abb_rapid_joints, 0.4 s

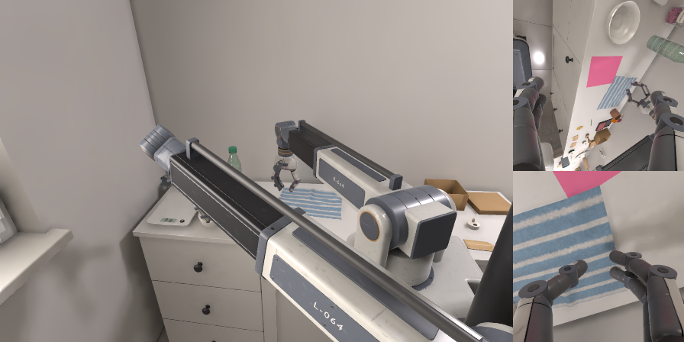R joints 61 90 169 0 -89 -40, 338 -687 861, 0 0 -100, 93 -36 0, 26, tips 0 -22 145, 12 21 146, -12 21 146. L joints -35 102 232 33 -92 139, 521 -327 1039, -21 -52 -83, 23 -85 47, 126, tips 0 75 145, 12 -74 147, -12 -74 147. Torso joints 601. Camera 242 363 1478, 18 -87 -46, -98 -18 -5
T_ROB_R: MoveAbsJ [60.8,89.6,169.3,-0.1,-89.3,-39.9], vmax, fine, tool0;
T_ROB_R: g_MoveTo 26.4;
T_ROB_R: Set_thumb [0.0,-22.3,145.0];
T_ROB_R: Set_index [11.5,21.2,146.4];
T_ROB_R: Set_middle [-11.5,21.3,146.3];
T_ROB_L: MoveAbsJ [-35.4,101.6,231.6,32.8,-92.2,139.5], vmax, fine, tool0;
T_ROB_L: g_MoveTo 126.1;
T_ROB_L: Set_thumb [0.0,75.1,145.5];
T_ROB_L: Set_index [11.5,-74.1,146.5];
T_ROB_L: Set_middle [-11.5,-74.1,146.5];
Set_torso [601.4];

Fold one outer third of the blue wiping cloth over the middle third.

T_ROB_R: MoveAbsJ [61.1,88.6,170.3,0.1,-87.8,-49.1], vmax, fine, tool0;
T_ROB_R: g_MoveTo 27.1;
T_ROB_R: Set_thumb [0.0,-22.6,145.1];
T_ROB_R: Set_index [11.5,21.0,146.2];
T_ROB_R: Set_middle [-11.5,21.9,146.1];
